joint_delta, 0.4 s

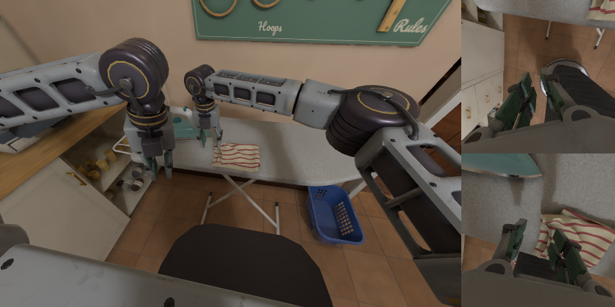R joints 99 -5 -95 67 -81 90 -114, 547 169 946, 2 -3 -100, 9 -100 3, 52. L joints 107 66 -81 140 -68 110 -76, 318 232 1042, -2 18 -98, 45 -88 -17, 20. Torso joints 256. Camera 102 15 1346, 69 12 -71, 17 -99 0

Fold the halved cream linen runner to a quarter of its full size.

R466472471442480484472500
